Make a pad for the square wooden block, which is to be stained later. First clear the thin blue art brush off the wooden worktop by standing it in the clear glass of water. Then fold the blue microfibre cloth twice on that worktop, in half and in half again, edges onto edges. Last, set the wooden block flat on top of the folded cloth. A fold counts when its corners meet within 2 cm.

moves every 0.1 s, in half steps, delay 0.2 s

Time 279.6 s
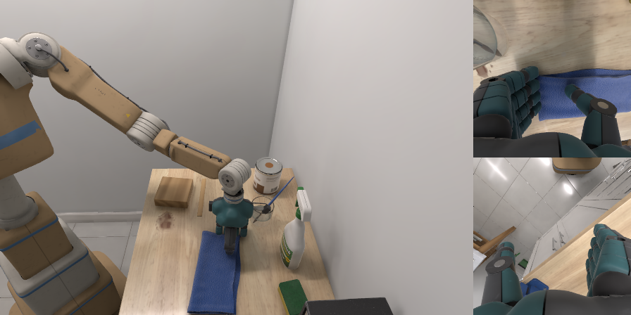C539 R403662263500600500565500576157t500404681i543593684m514593684r486593684l457593684e337621306 L506703397500600491495491401051t500540680i543463684m514463684r486463684l457463684e433632444

L496502498t500496499i500502500m500502500r500502500l500502500
L495500494t500487497i500505499m500505499r500505499l500505499
L492500491t500480494i500508498m500508498r500508498l500508498
L492500491t500479494i500509498m500509498r500509498l500509498
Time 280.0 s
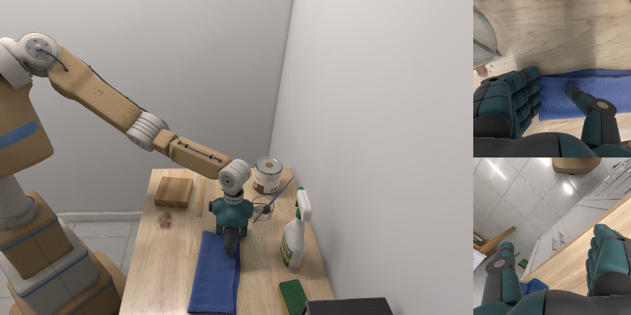C539 R403662263500600500565500576157t500404681i543593684m514593684r486593684l457593684e337621306 L506703397500600491495491401050t500540680i543464683m514464683r486464683l457464683e433631444

L495500491t500483495i500509499m500509499r500509499l500509499
L495498491t500488497i500507499m500507499r500507499l500507499
L492498491t500492498i500507499m500507499r500507499l500507499
L492498491t500493499i500506500m500506500r500506500l500506500
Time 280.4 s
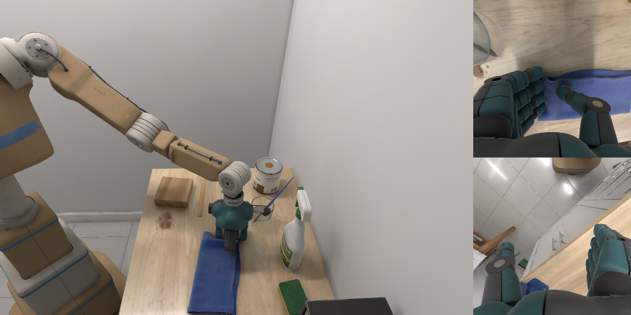C539 R403662263500600500565500576157t500404681i543593684m514593684r486593684l457593684e337621306 L506704395500600491495491401021t500520675i543474681m514474681r486474681l457474681e433631442

L495498491t500494499i500505500m500505500r500505500l500505500
L493498492t500494499i500505500m500505500r500505500l500505500
L493500495t500494499i500505500m500505500r500505500l500505500
Lt500494499i500505500m500505500r500505500l500505500
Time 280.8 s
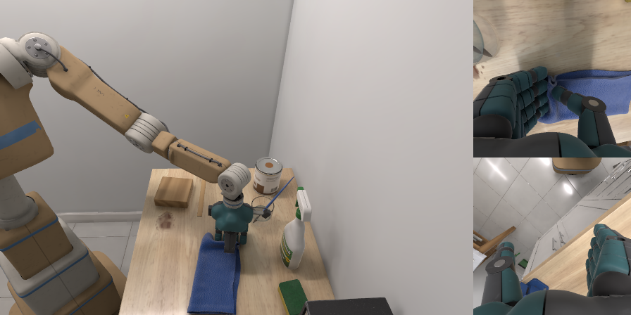C539 R403662263500600500565500576157t500404681i543593684m514593684r486593684l457593684e337621306 L506704394500600491495491401007t500513674i543480681m514480681r486480681l457480681e433631441

L494500500t500493498i500505499m500505499r500505499l500505499
Lt500492498i500505499m500505499r500505499l500505499
Li500505499m500505499r500505499l500505499
hold
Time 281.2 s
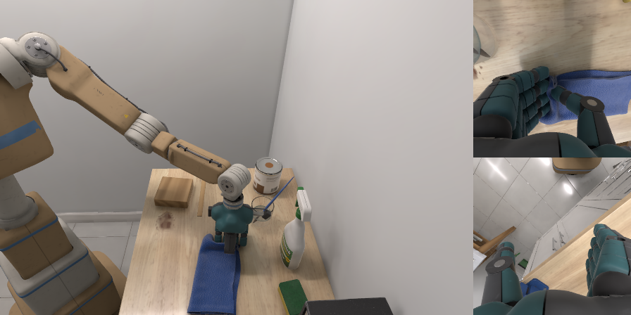C539 R403662263500600500565500576157t500404681i543593684m514593684r486593684l457593684e337621306 L506704393500600491495491401002t500512675i543484682m514484682r486484682l457484682e433630440

Lt500491497i500506499m500506499r500506499l500506499
L493502501
L492500499t500490496
L492486497498498501500t500489496i500506498m500506498r500506498l500506498
L493468492498496501500
L495456488500494500500m500507498r500507498
L493454483500494500500i500507498l500507498
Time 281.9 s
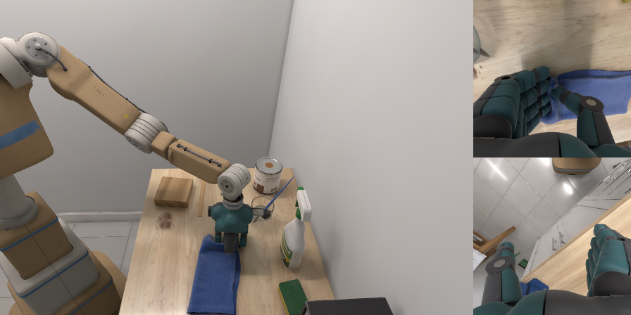C539 R403662263500600500565500576157t500404681i543593684m514593684r486593684l457593684e337621306 L506704392500600491495491401000t500512676i543485682m514485682r486485682l457485682e433630440

L493460477498496501500t500489495
L493466477497496500500
L494480484t500488495
hold
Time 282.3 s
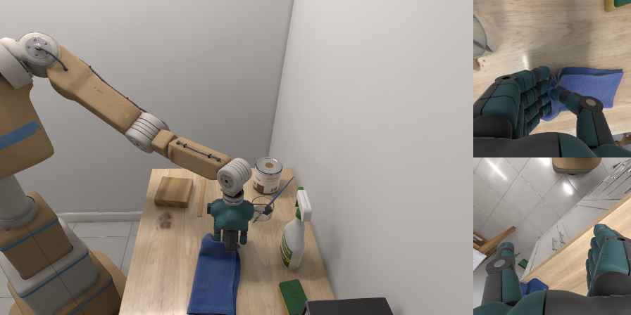C539 R403662263500600500565500576157t500404681i543593684m514593684r486593684l457593684e337621306 L506696389500600490499490400000t500512676i543486683m514486683r486486683l457486683e434629439

L496494501
hold
L494494500
L494488487500498500500
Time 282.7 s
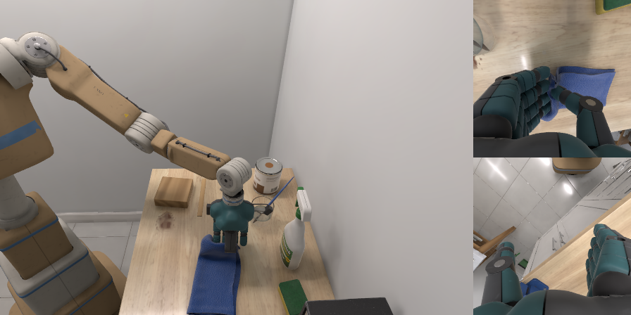C539 R403662263500600500565500576157t500404681i543593684m514593684r486593684l457593684e337621306 L506694386500599490500490401000t500512677i543486683m514486683r486486683l457486683e434628438

L493482471
L493480461500496500500
L491486460500496500500
L493492458497496500500
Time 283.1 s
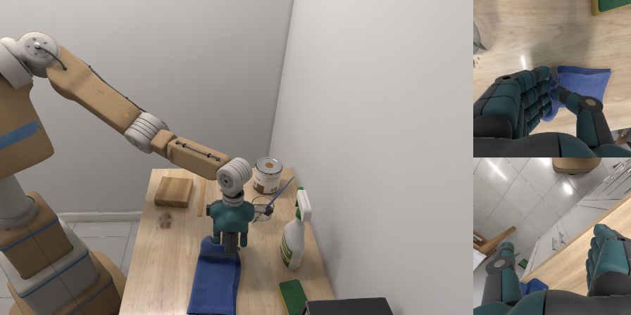C539 R403662263500600500565500576157t500404681i543593684m514593684r486593684l457593684e337621306 L506693385500599489501489401000t500512677i543486683m514486683r486486683l457486683e435627436

L493498461497494500500
L490506464499494498500
L489512467499494498500
L490520477499494498500
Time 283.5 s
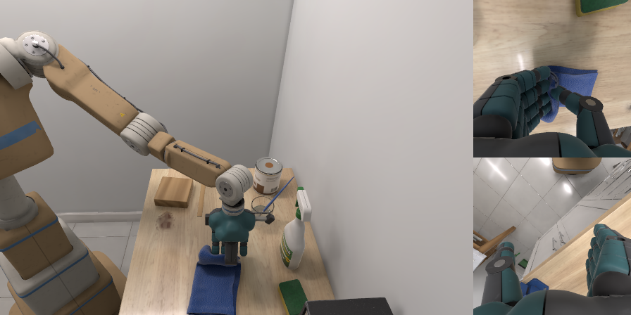C539 R403662263500600500565500576157t500404681i543593684m514593684r486593684l457593684e337621306 L505692374500599488505488401000t500512677i543486683m514486683r486486683l457486683e435623428

L491520484499494498500
L492512497
L491498502
hold
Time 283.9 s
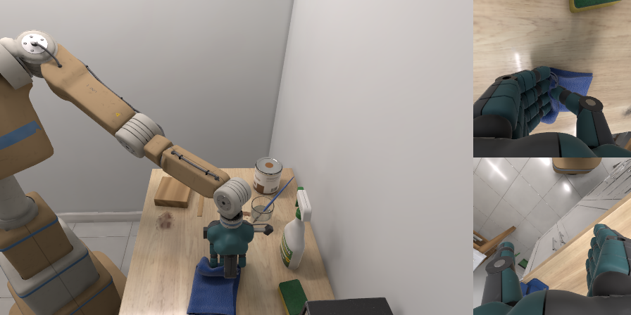C539 R403662263500600500565500576157t500404681i543593684m514593684r486593684l457593684e337622306 L505697368500599488509488401000t500511677i543486683m514486683r486486683l457486683e435619422

hold
hold
hold
hold
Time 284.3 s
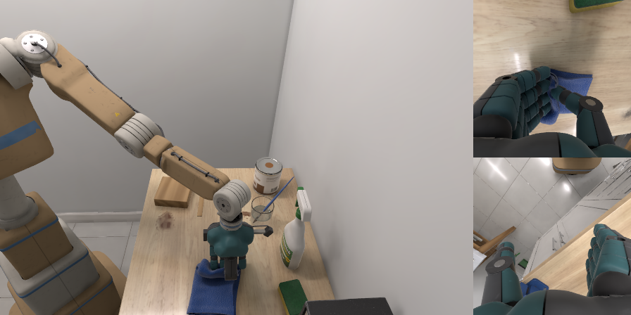C539 R403662263500600500565500576157t500404681i543593684m514593684r486593684l457593684e336622306 L505698368501599488509488401000t500511677i543486683m514486683r486486683l457486683e435619421

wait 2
L485492498
L481490490
L478494487
L481496487
hold
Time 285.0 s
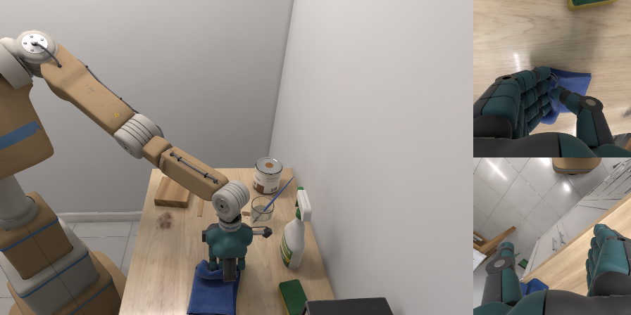C539 R403662263500600500565500576157t500404681i543593684m514593684r486593684l457593684e336622306 L504697366501599488509488401000t500511677i543486683m514486683r486486683l457486683e434619421

hold
hold
hold
hold
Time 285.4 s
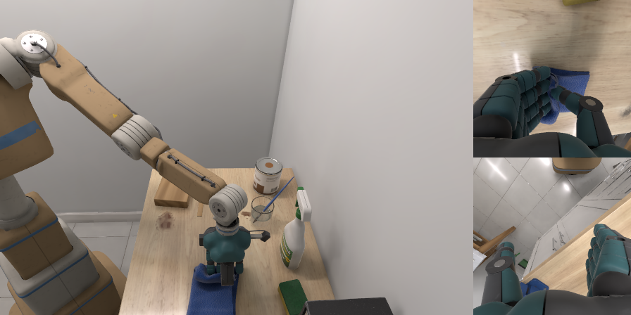C539 R403662263500600500565500576157t500404681i543593684m514593684r486593684l457593684e337622306 L503698364501599488509488401000t500511677i543486683m514486683r486486683l457486683e433619419

L490484501497500500500
L490476498494500500500
L489478494494500500500
L489486491494500500500
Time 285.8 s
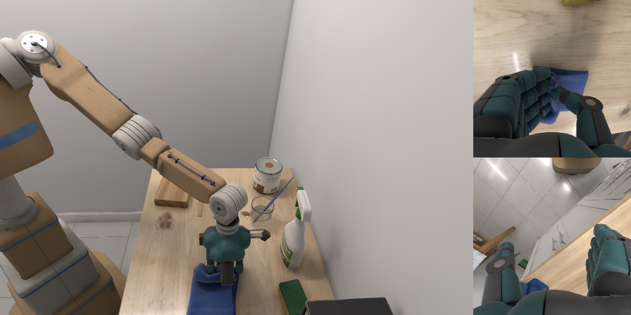C539 R403662263500600500565500576157t500404681i543593684m514593684r486593684l457593684e337622306 L503696363501599487509486401000t500512677i543486683m514486683r486486683l457486683e433619420

L490492485493500498500
L490500485493500498500
L489506488m500507498r500507498
L491508492
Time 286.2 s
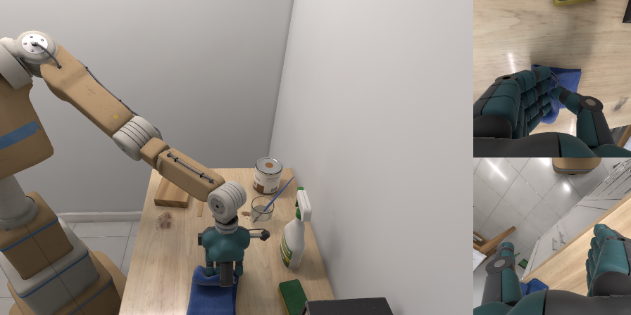C539 R403662263500600500565500576157t500404681i543593684m514593684r486593684l457593684e337621306 L502695360502598482509482402000t500512677i543486683m514486683r486486683l457486683e433621421

L490504498i500507497l500507497
Lm500507497r500507497
hold
hold
